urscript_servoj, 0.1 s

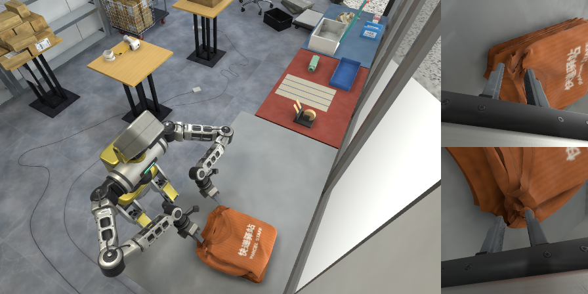R joints 103 40 -106 125 -119 74 4, 447 -112 130, 52 4 -85, 85 -5 52, 33. L joints 82 36 -84 127 -126 97 157, 427 100 132, 52 4 -85, 81 -36 47, 33. Torso joints 346. Base. Camera 745 -428 1391, -30 52 -80, 86 51 1
servoj([1.7942, 0.6927, -1.8532, 2.1787, -2.0692, 1.2960, 0.0647]) # right
rq_move(178) # right
servoj([1.4258, 0.6216, -1.4583, 2.2111, -2.1993, 1.6932, 2.7349]) # left
rq_move(178) # left
set_torso([0.346])
set_base([0.000, 0.000, 0.0000])

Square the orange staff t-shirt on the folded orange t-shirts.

servoj([1.7891, 0.6856, -1.8280, 2.1449, -2.0267, 1.3085, 0.1125]) # right
servoj([1.4426, 0.6262, -1.4526, 2.1806, -2.1600, 1.6724, 2.6370]) # left
set_base([0.000, 0.000, -0.0002])
